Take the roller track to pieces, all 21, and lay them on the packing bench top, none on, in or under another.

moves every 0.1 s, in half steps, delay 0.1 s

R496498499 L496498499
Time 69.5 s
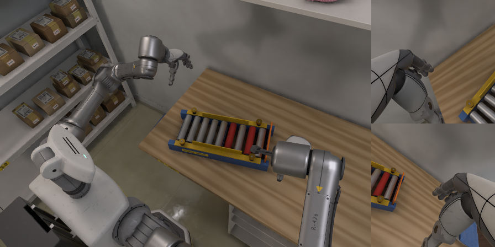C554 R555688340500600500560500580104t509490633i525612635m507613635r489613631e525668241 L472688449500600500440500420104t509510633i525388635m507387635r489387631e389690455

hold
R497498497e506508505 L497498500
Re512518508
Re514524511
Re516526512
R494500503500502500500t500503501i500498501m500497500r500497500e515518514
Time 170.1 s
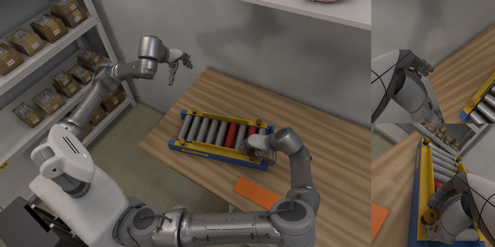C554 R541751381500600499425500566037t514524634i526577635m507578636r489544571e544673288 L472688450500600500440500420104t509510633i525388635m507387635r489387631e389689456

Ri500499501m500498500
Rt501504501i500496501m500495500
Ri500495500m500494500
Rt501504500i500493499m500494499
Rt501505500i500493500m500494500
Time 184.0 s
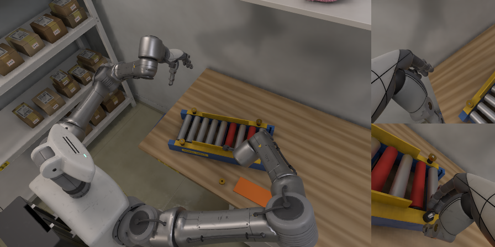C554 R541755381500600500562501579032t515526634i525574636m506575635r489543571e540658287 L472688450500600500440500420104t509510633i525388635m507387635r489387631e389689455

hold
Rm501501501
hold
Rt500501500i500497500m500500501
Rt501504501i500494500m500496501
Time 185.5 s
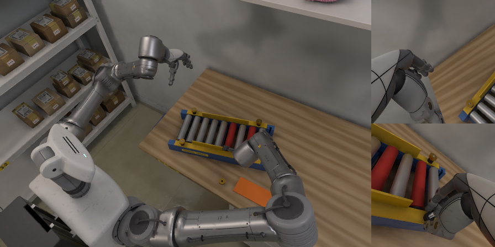C554 R541755381500600500562500579014t516533634i526563636m507562636r489543571e540659287 L472688450500600500440500420104t509510633i525388635m507387635r489387631e389689455

Rt501514496r500500497
Rt501513496r500500497
R497496500t501512497r500500497
R497494500t501512497r500500497
R497490500t501512497r500501497
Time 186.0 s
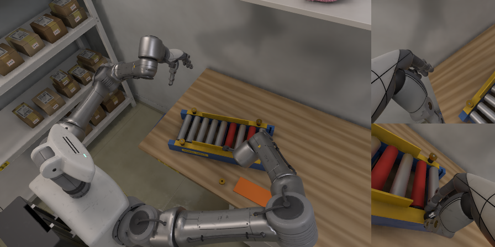C554 R541755381500600500562500579011t516535634i527563636m506561634r489543566e540658287 L472688450500600500440500420104t509510633i525388635m507387635r489387631e389689455

R497486500t501512496i497491497r500501497
R499484501t501512496m501497499r500501497
R500484500t501512496
R499484499t501513497r500501498
R496486499t501513497i498490497
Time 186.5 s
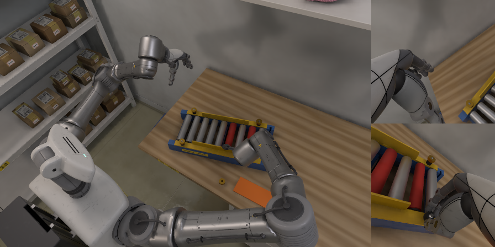C554 R541752381500600500562500579011t516535634i526563636m507561634r489545562e539658286 L472688449500600500440500420104t509510633i525388635m507387635r489387631e389689455

R496488499t501513496r500502499
Rt501513496
Rt501514496i498489496
Rt501514496
Rt501514496
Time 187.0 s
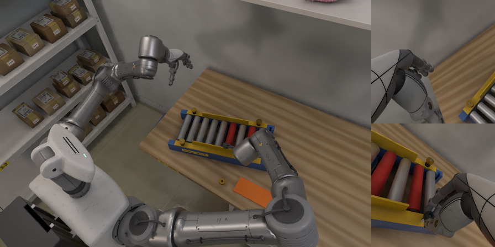C554 R541750381500600500562500579011t516536634i526563636m507562635r489547560e539657285 L472688450500600500440500420104t509510633i525388635m507387635r489387631e389689455

Rt501514495
R497496500t501514495
R499494499t501514496
R499492499t501514496e497494506
R497486500t501514496
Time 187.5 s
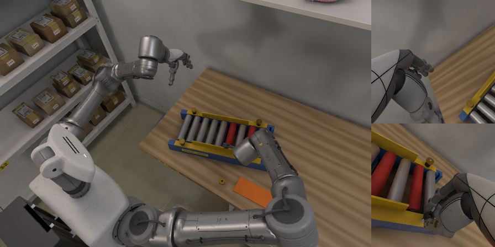C554 R541750381500600500562500579011t516536634i527563636m507562635r489547560e539657285 L472688450500600500440500420104t509510633i525388635m507387635r489387631e389689455

R494480500t501514496
R489472497500504500500t501514496
R476468496500506500500t501514496
R449474490500512500500t501514496
R426484485500520500500t501514496i497489496
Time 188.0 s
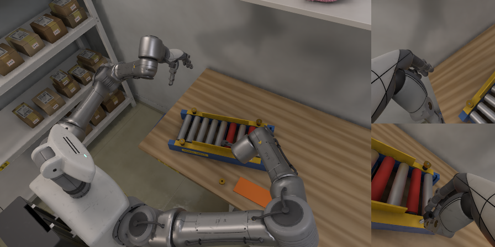C554 R538744380500600500564500577011t516536634i527563636m507562635r489547560e537654284 L472688449500600500440500420104t509510633i525388635m507387635r489387631e389689455

R408490484499526499500t501514496
R398496483499528499500t501514496e495478569
R395500480499528499500t501514496
R398504480497528500500t501514496
R409512483497526500500t501514496
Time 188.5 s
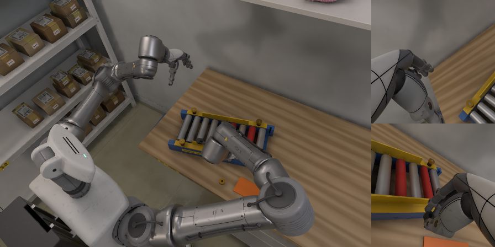C554 R516743376500600501579499561011t516535634i526563636m507562635r489547560e536649295 L472688450500600500440500420104t509510633i525388635m507387635r489387631e389689455

R426524485499522501500t501514496
R450548492500514500500t501514496e493520589
R473568494t501514496
R489580497497502500500t501514496
R497578497t501514496
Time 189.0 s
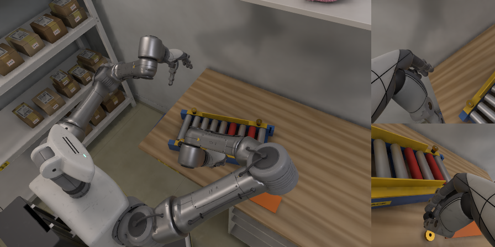C554 R500752373500600501588500548011t516535634i526563636m507562635r489547560e534653319 L472688450500600500440500420104t509510633i525388635m507387635r489387631e389690455

R500566497t501514496
R499548499t501514496
R496530499t501514496
R496518499t501514496
R499510499t501514496
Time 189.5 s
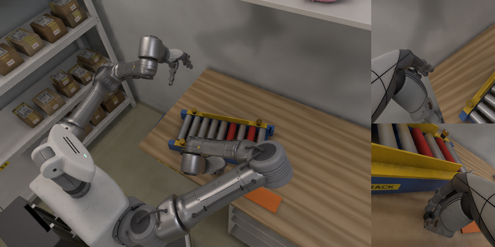C554 R500768373500600499588501547011t516535634i526563636m507562635r489547560e536665327 L472688450500600500440500420104t509510633i525388635m507387635r489387631e389690455

Rt501514495
R499500499t501514495
Rt501514496i497488496
Rt501514496m500497499
Rt501514496
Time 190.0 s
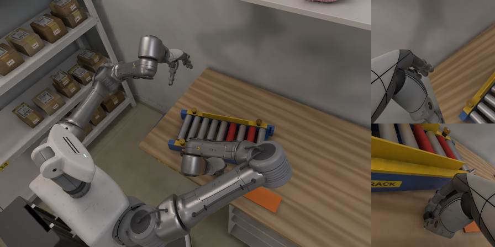C554 R500770373500600500588500547011t516536634i526563636m507562634r489547560e536666328 L472688450500600500440500420104t509510633i525388635m507387635r489387631e389690455

Rt501511497i498491497m500498500
Rt500504499i499497499m500499500
Rt500499500i500501500m500500499
Rm500501500
Ri500501500m500501500
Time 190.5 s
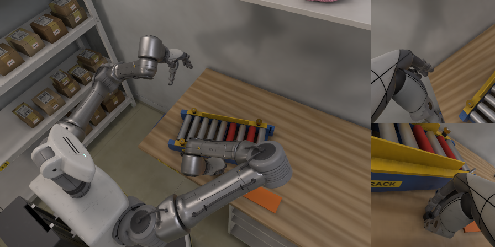C554 R500770373500600500588500547014t516534634i526565637m507562635r489547560e536666328 L472688450500600500440500420104t509510633i525388635m507387635r489387631e389690455

Rt500499500m500502500
Rt500497500i500503500m500504500
Rt499494500i499507499m500508500r500499503
Rt499492500i499511499m500510500r500497506
Rt499493500i500509499m500509500r500497507
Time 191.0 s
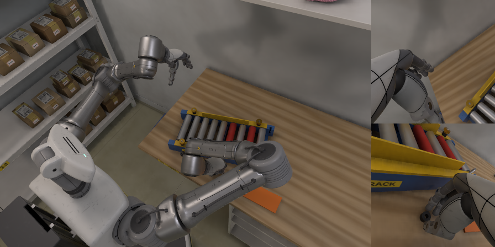C554 R500770373500600500588500547021t515530634i526568636m507567635r489547561e536666328 L472688450500600500440500420104t509510633i525388635m507387635r489387631e389690455

Rt499497500r500498507
Ri500501500
Rr500500503
hold
hold
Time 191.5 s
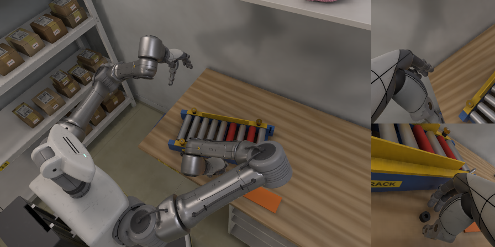C554 R500770373500600500588500547036t514524634i525577635m507576635r489543571e536666328 L472688450500600500440500420104t509510633i525388635m507387635r489387631e389690455

R497492500e497490503
R497482500
R500468500
R501456499
R503440497
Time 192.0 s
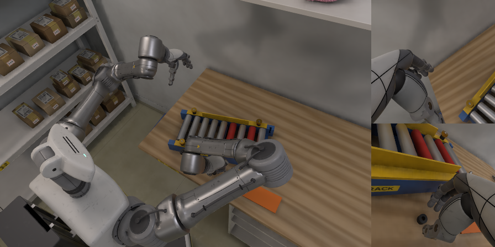C554 R500765373500600500588500547036t514524634i525577635m507576635r489543571e536663327 L472688450500600500440500420104t509510633i525388635m507387635r489387631e389689455

R506426500
R509412503
R511410503500502500500e490442444
R514424505500510500500
R519446509500518500500
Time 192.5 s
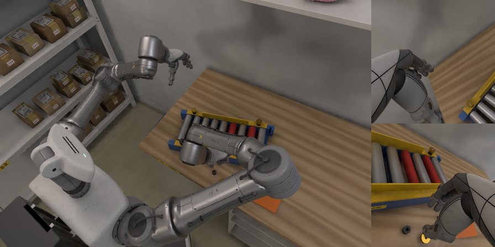C554 R503743374500600500589500545036t514524634i525577635m507576635r489543571e534647312 L472688449500600500440500420104t509510633i525388635m507387635r489387631e389689455

R523470516500528500500
R526488519500534500500
R525496521499538499500
R523498519499538499500
R522496518500538500500
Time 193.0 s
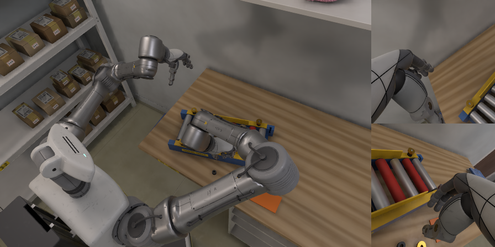C554 R510739379500600500599501516036t514524634i525577635m507576635r489543571e532646316 L472688450500600500440500420104t509510633i525388635m507387635r489387631e389689455

R523494519501538499500e491504533
R525496521501536499500
R525496521499536499500
R523498519500538500500
R523498519501538499500
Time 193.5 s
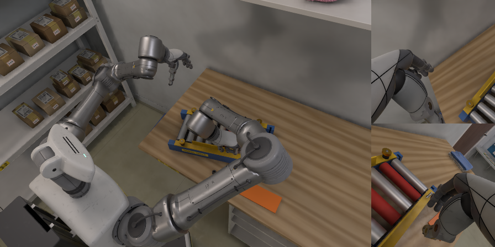C554 R517738384499600500598501481036t514524634i525577635m507576635r489543571e531648324 L472688450500600500440500420104t509510633i525388635m507387635r489387631e389689455

R525498518501538499500
R525496518499538499500
R523496519500538500500
R523496519500536500500
R523496519500536500500
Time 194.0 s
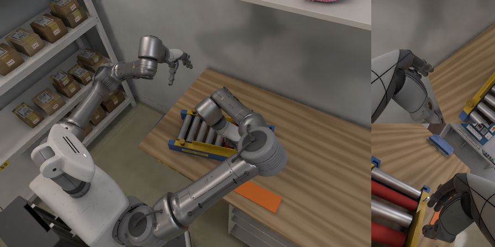C554 R523738389500600500587500451036t514524634i525577635m507576635r489543571e530651329 L472688450500600500440500420104t509510633i525388635m507387635r489387631e389689455

R525496518500538500500
R523498519501538499500e491514530
R522498518501534499500
R512498511501522499500
R504498501
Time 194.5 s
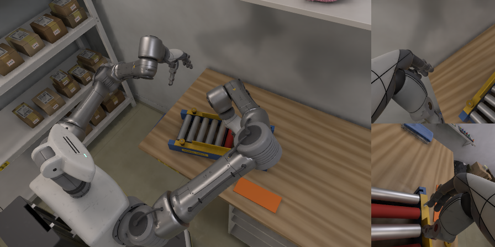C554 R530738394500600500567500426036t514524634i525577635m507576635r489543571e529654336 L472688450500600500440500420104t509510633i525388635m507387635r489387631e389690455

hold
hold
R509498505500514500500
R519496515500530500500
R525498518500538500500e485510536
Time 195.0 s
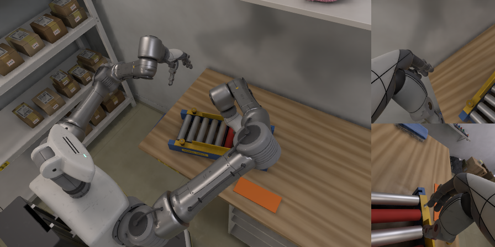C554 R532737395500600500560500420036t514524634i525577635m507576635r489543571e528655337 L472688449500600500440500420104t509510633i525388635m507387635r489387631e389689455

R525498518500538500500
R525494518500538500500
R526496516500538500500
R525496518501538499500
R523498516501538499500
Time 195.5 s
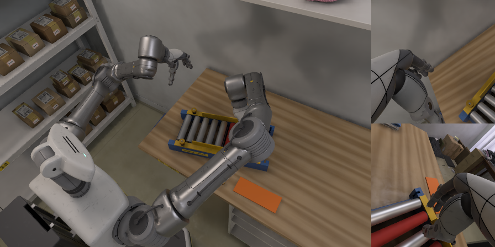C554 R539737400499600500529500404036t514524634i525577635m507576635r489543571e526660344 L472688450500600500440500420104t509510633i525388635m507387635r489387631e389689455

R519498515501536499500
R516498512500536500500
R507496507500538500500
R501496501500538497500
R497498500500536497500
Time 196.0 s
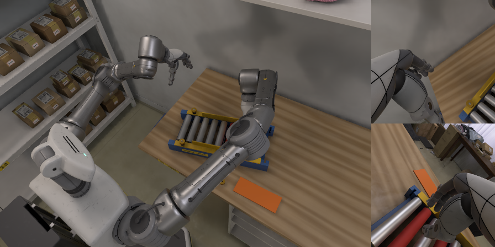C554 R543737404500600500494500400036t514524634i525577635m507576635r489543571e525667350 L472688450500600500440500420104t509510633i525388635m507387635r489387631e389689455

R494498500500536500500
R496498499501538501500e496522513
R497498500500538500500
R497496500500538500500
R496498499500538500500e502518504
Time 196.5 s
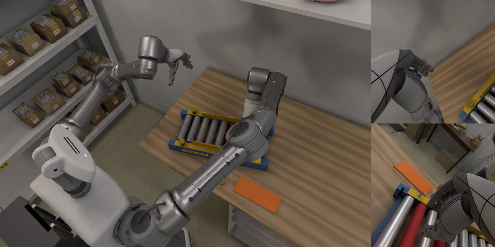C554 R543736404500600499460499408036t514524634i525577635m507576635r489543571e525672351 L472688450500600500440500420104t509510633i525388635m507387635r489387631e389690455

R497500497501538499500
R497498497500536500500
R497498497501536501500
R496498499501538501500
R496498499500536500500
